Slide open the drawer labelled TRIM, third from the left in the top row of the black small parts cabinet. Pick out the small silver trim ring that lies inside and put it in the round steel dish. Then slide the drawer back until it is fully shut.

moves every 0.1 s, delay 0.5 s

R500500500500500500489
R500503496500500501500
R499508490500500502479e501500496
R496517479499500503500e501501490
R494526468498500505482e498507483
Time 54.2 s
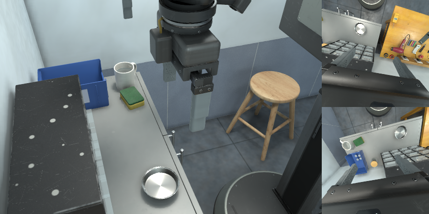C542 R472583431500600500530500405110e517514474 L504579336500600500530500405110e566511327

R494532461498500506500e494516479
R494534458498500506489e493522476
R493535457497500507500e493524473
R492535458497500507500e494527472
R493535458497500507500e493533470
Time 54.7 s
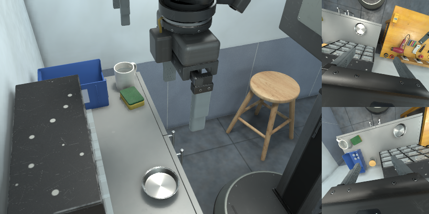C542 R470589423496600499530500405078e517515470 L504579337500600500530500405110e566511327

R493534458497500507500
R492535457497500508500
R491534458497500508500e502537467
R491531465498500507500e504536469
R490527474499500505500e506534472
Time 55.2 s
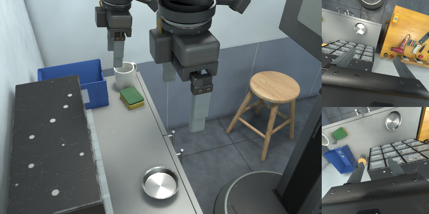C542 R467607402485599495530500405067e514529455 L504579337500600500530500405110e566511327

R487523483499500503500
R484524490
R484521494
R487515496
R492508497
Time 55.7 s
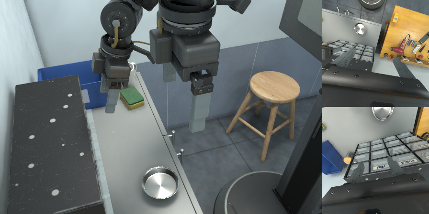C542 R462623383474596492530500405067e515546439 L504579336500600500530500405110e566511327

R497503499500500501500
hold
R500499501500500501484
hold
hold
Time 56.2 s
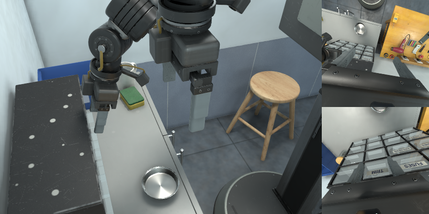C542 R455633379473596491530500405067e520559428 L504579336500600500530500405110e566511327

hold
hold
R500500499500500500494
hold
hold
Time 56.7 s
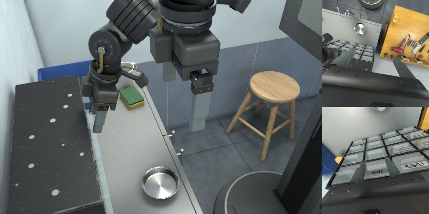C542 R455633380472596492530500405055e520559428 L504579336500600500530500405110e566511327

R501500500
R505501502
R512501504
R523501508
R533500511
R540500513
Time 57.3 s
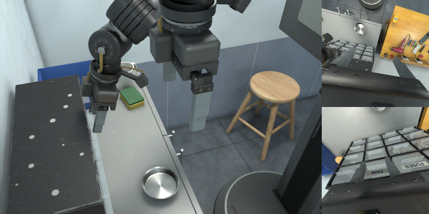C542 R455633380472596492530500405055e520559428 L504579337500600500530500405110e566511327

R541500513
R540500513
R535500511e493493519
R526500508
R517500505
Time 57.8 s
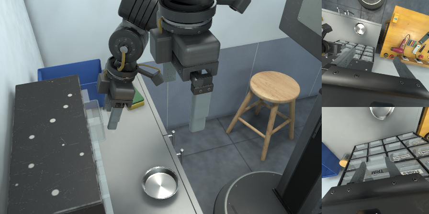C542 R468633384471595492530501404055e511552443 L504579337500600500530500405110e566511327

R508500503
R503500501
hold
hold
R500500500499499499515
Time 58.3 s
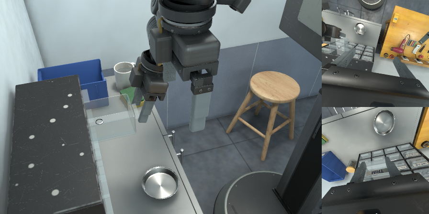C542 R483633388471595492529501404055e508549451 L504579336500600500530500405110e566511327

R500500500499499499508
hold
R500500501499500500500
R501499500
R501491500500500499500
R501481500501500498500
R498470500501500497500e506478500
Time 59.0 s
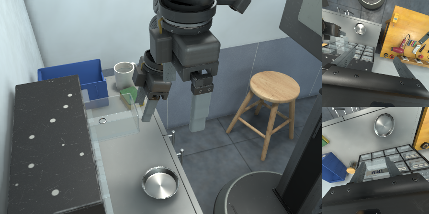C542 R484633388472596492530501405063e508549452 L504579336500600500530500405110e566511327

R493465499501500496460e511469495
R478475497501500496460e511480488
R463489494502500496460
R455501494502500496460
R453503493501500496465e518518458
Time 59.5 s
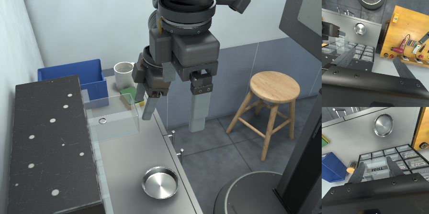C542 R484628389474596492530500404063e509544452 L504579336500600500530500405110e566511327

R462503495e520520458
R475499496500500500500e520523464
R488499498500500500500e512517479
Re506507491
hold
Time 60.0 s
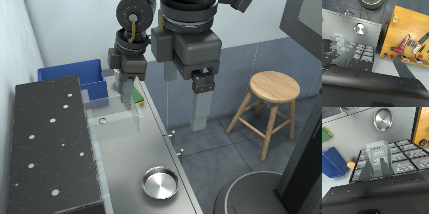C542 R468620387482598495530500404013e516544438 L504579336500600500530500405110e566511327

hold
hold
R500500499
R500502500
R500508501
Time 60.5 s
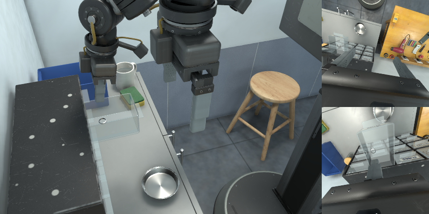C542 R459619385484599495530500405000e521550429 L504579336500600500530500405110e566511327

R499518501
R498530501
R497535502
R498531502
R499522501
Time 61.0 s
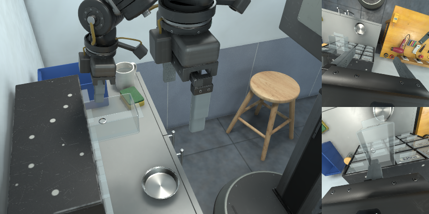C542 R459620385483598495530500405000e521551429 L504579336500600500530500405110e566511327

R500513500
R500508499
R502504497
R504502495
R507502492
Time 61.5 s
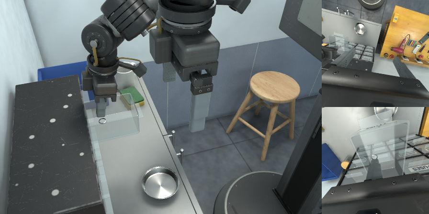C542 R458635386484599495530500405000e519560429 L504579336500600500530500405110e566511327

R508502491
R508502491
R506501494
R502498497
R497496499500500500530
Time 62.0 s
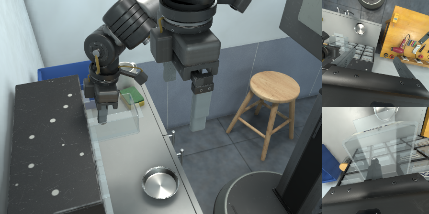C542 R458638385483598495530500405000e520562428 L504579337500600500530500405110e566511327

R494496501
R495497501
hold
R499498500
hold
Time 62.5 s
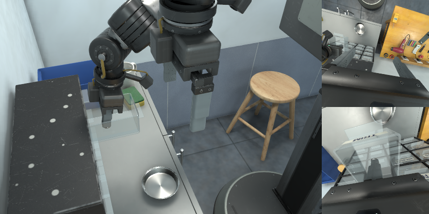C542 R461637382484599495530500405000e522562426 L504579336500600500530500405110e566511327

hold
hold
hold
R503503502
R506505502
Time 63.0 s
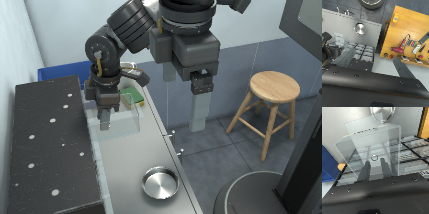C542 R459636382483598495530500405030e522563425 L504579336500600500530500405110e566511327

R505506502
R503505502
R501504501
hold
R501502500500500500486
hold
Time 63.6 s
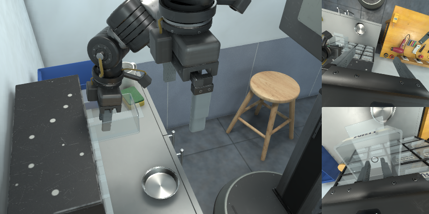C542 R461638382483598495530500405030e521562427 L504579336500600500530500405110e566511327

hold
hold
R500500500
R500494500500500500496
R500484500
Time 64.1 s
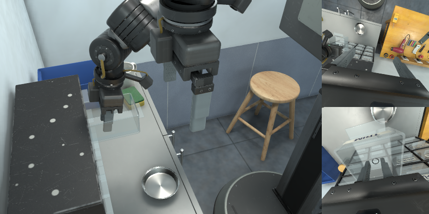C542 R461638382483598495530500405019e520562428 L504579336500600500530500405110e566511327

R500468500
R501458499
R501462499
R501473499
R500487500
hold
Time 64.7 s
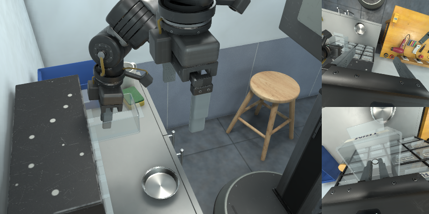C542 R461634382483598495530500404018e521558428 L504579336500600500530500405110e566511327

hold
hold
R509500500500498500500e492488513
R519501498499496500500e485479525
R531499497498494500500e480475536
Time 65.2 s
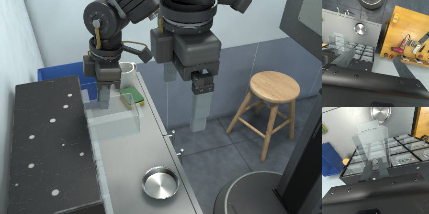C542 R461620382483598495530500405018e523552426 L504579336500600500530500405110e566511327

R541499495497491500500
R549499494496489501500
R553501493496488501500
R551511493496489500500
R546524494497490499500
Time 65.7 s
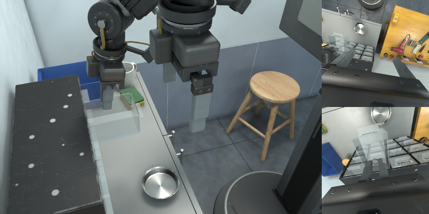C542 R466621381483598494533500406018e518545435 L504579336500600500530500405110e566511327

R533539496498493499500e493520503
R520548498
R509553499
R503555500
R500554500
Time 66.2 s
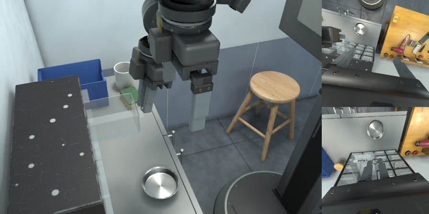C542 R491623378483597484550495414018e511543448 L504579337500600500530500405110e566511327

R501554501e500536494
R501553501e501540494
R500553500e503543496
R500552500e505548498
R500547500
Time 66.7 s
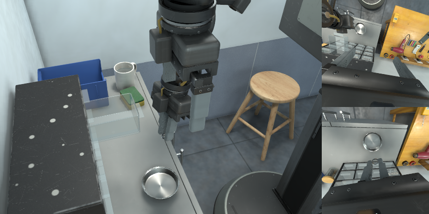C542 R498648377484597482554493416018e509561446 L504579336500600500530500405110e566511328

R501537501
R500524500
R500512500
hold
hold
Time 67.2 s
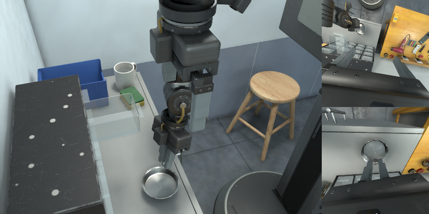C542 R498676377485597482554493416018e511583444 L504579336500600500530500405110e566511327

hold
R500507500
R500515500
R500517500
R499512500500500501515
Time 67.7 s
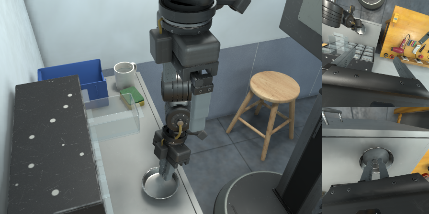C542 R498685377484597482554493416018e512588443 L504579336500600500530500405110e566511327

R500506501500500501512
hold
hold
R500500500
hold
hold
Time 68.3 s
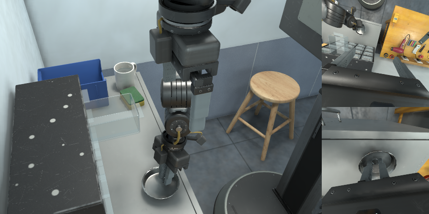C542 R498691377484597482554494416027e514592442 L504579336500600500530500405110e566511327

hold
R501491500
R501479500
R499462500e490471504
R499451500501500501500e490462503
R499444501503500503500e493458501
R500442501504500504500e497459497
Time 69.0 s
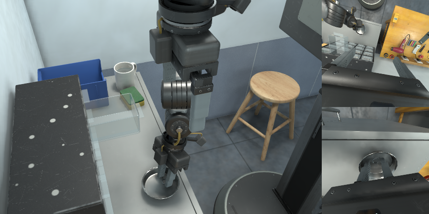C542 R498691377484597482554494416030e514592442 L504579336500600500530500405110e566511327

R499441501504501504500e499457496
R499442501504501504500
R498443503504501505500
R495445506504501505500
R491458512503501503500
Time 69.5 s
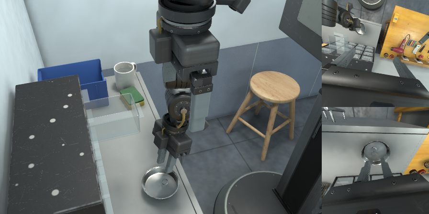C542 R498669377481597484554497416030e510574444 L504579336500600500530500405110e566511327

R486473517
R481488515501500500500
R476496508e497495509
R472500500e500499501
R468500493e504500492
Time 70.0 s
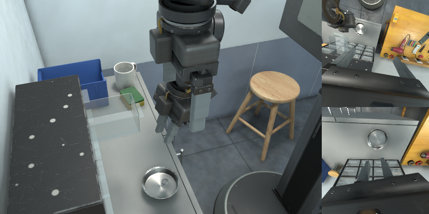C542 R496639379472596490553507415030e511554444 L504579336500600500530500405110e566511327

R464500488
R459500486
R459500486
R461500487
R469500490
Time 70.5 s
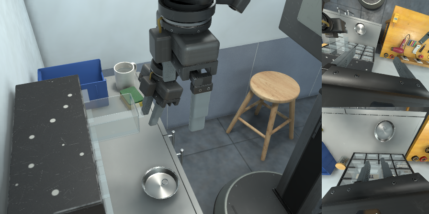C542 R484635384472596491552507415030e510552446 L504579337500600500530500405110e566511327

R478500493
R485500495e518512477
R489499496e514510481
Re509508488
R497499498
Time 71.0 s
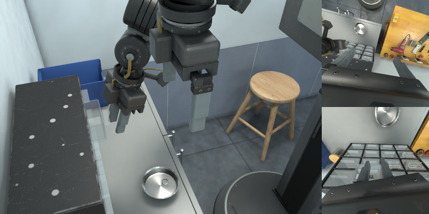C542 R464635377473596492553507415030e518558431 L504579337500600500530500405110e566511328

hold
hold
R506499502e483485520
R516497506e473474536
R528488510e472468542
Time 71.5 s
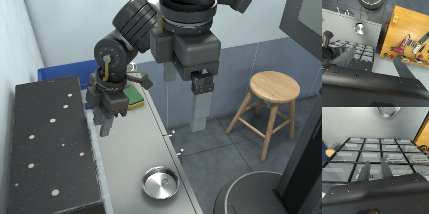C542 R459635375473596492552507415030e524563423 L504579337500600500530500405110e566511327

R538480513500500500540
R537468512499500500540
R529460509500499500540e497464522
R519464505500500499540e504465511
R512476503501500499540
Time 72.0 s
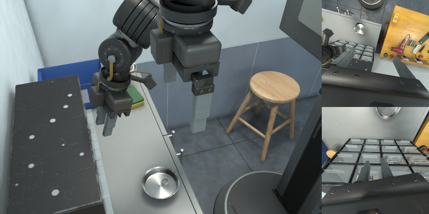C542 R463634376472596492552508415030e516555434 L504579336500600500530500405110e566511327

R506488501501500499534
hold
R500499501
hold
hold
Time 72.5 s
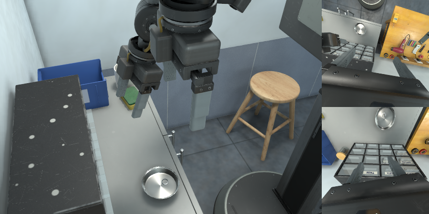C542 R478618381471595491552508415083e514539445 L504579337500600500530500405110e566511327

hold
hold
hold
hold
hold
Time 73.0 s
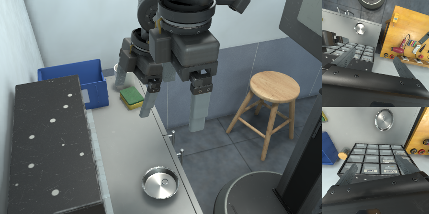C542 R478616381472596492553508415110e514538445 L504579337500600500530500405110e566511327

hold
R500500500
hold
hold
hold
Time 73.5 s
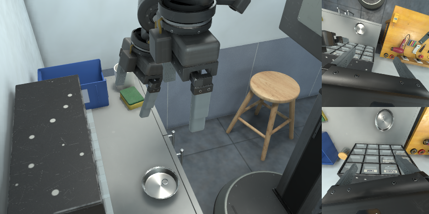C542 R478616381472596492553508415110e514538445 L504579336500600500530500405110e566511327

hold
hold
hold
hold
hold
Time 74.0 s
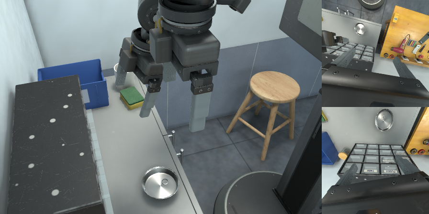C542 R478616381472596492553508415110e514538444 L504579336500600500530500405110e566511327

done
